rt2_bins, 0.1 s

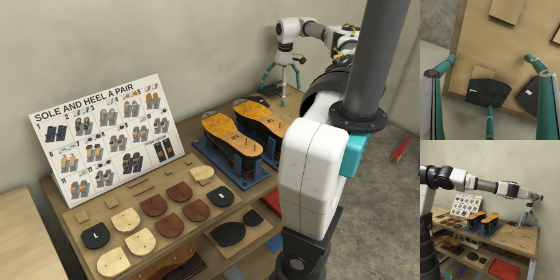R 392 -790 24, -4 0 -100, 52 85 -3, 175, tips 0 -96 200, 84 48 199, -84 48 200. Base. Camera -67 510 823, 42 -66 -62, -84 -54 0

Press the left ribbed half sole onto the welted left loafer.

0 126 127 128 128 128 128 0 128 128 128 128 128 128 128 128 128 128 128 128
